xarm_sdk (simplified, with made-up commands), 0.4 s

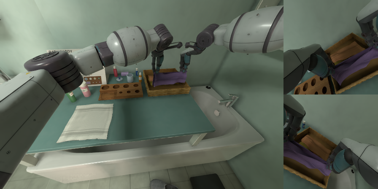R 871 -369 183, -6 -1 -100, 100 2 -6, 0, tips 22 43 154, 31 63 155, 5 64 154. L 868 -175 183, -6 0 -100, -100 -1 6, 0, tips 22 -46 154, 30 -63 155, 6 -62 154. Base. Head -6 41. Camera 240 -8 525, 75 -7 -66, -10 -100 0
right.set_servo_cartesian([870.5, -369.0, 183.1, -176.5, 0.3, 90.9])
right.set_gripper_position(3)
right.move_thumb(22.0, 42.7, 154.0)
right.move_index(30.7, 63.2, 155.1)
right.move_middle(5.0, 64.0, 154.0)
left.set_servo_cartesian([868.3, -175.0, 183.3, 176.7, 0.0, -89.2])
left.set_gripper_position(0)
left.move_thumb(22.0, -45.7, 154.2)
left.move_index(30.4, -63.5, 155.2)
left.move_middle(5.7, -61.6, 153.8)
base.move(0.0, 0.0, 0.0)
head.move(-5.7, 41.4)

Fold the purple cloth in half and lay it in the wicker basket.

right.set_servo_cartesian([866.0, -369.7, 152.1, -175.9, 0.2, 91.0])
right.set_gripper_position(0)
right.move_thumb(25.6, 79.8, 138.1)
right.move_index(28.6, 38.1, 143.3)
right.move_middle(6.9, 54.2, 148.3)
left.set_servo_cartesian([863.8, -174.5, 153.2, 176.3, 0.2, -89.2])
left.move_thumb(25.6, -84.1, 137.2)
left.move_index(28.2, -39.5, 144.2)
left.move_middle(6.6, -52.2, 147.9)
base.move(-0.1, -0.1, 0.0)
